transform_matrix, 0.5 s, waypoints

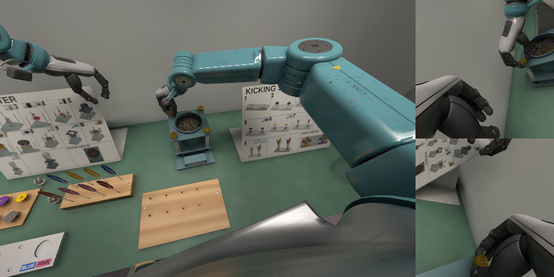R 599 -18 156, 0 0 -100, 85 53 0, 16, tips 14 28 124, 21 59 126, 4 61 125. L 634 190 253, 0 0 -100, -59 80 0, 19, tips 15 -30 125, 21 -64 126, 4 -64 125. Base. Head -19 53. Camera 154 -24 534, 57 -20 -80, -33 -95 0
right matrix: -0.533 0.846 0.000 0.599 0.846 0.533 -0.002 -0.018 -0.002 -0.001 -1.000 0.156; gripper: 0.016; thumb: 0.014 0.028 0.124; index: 0.021 0.059 0.126; middle: 0.004 0.061 0.125
left matrix: -0.805 -0.594 0.001 0.634 -0.594 0.805 0.000 0.190 0.000 0.000 -1.000 0.253; gripper: 0.019; thumb: 0.015 -0.030 0.125; index: 0.021 -0.064 0.126; middle: 0.004 -0.064 0.125
base: 0.000 0.000 0.000
head: -0.331 0.921

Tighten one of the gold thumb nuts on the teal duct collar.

right matrix: 0.015 1.000 -0.001 0.599 1.000 -0.015 -0.002 -0.018 -0.002 -0.001 -1.000 0.156; gripper: 0.002; thumb: 0.016 0.042 0.120; index: 0.020 0.047 0.122; middle: 0.004 0.056 0.123
left matrix: -0.805 -0.594 0.001 0.634 -0.594 0.805 -0.001 0.189 0.000 -0.002 -1.000 0.252; thumb: 0.015 -0.031 0.124; index: 0.021 -0.065 0.126
head: -0.329 0.921
